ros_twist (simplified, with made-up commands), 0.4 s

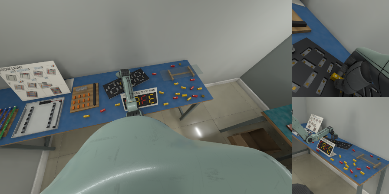R 762 50 41, 4 1 -100, 96 27 5, 0, tips 20 43 149, 22 72 150, 8 53 80, -13 50 72. Base. Camera 95 -18 799, 50 -14 -86, -26 -96 0

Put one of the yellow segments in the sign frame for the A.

twist: {linear: {x: 0.000, y: 0.000, z: -0.009}, angular: {x: 0.00, y: -0.01, z: 0.01}}
gripper: {position: 0.001}
thumb: {thumb_x: 0.000, thumb_y: 0.000, thumb_z: 0.000}
index: {index_x: 0.000, index_y: 0.000, index_z: 0.000}
middle: {middle_x: 0.000, middle_y: 0.000, middle_z: 0.000}
ring: {ring_x: 0.000, ring_y: 0.000, ring_z: 0.000}
cmd_vel: {linear: {x: 0.000, y: 0.000}, angular: {z: 0.000}}
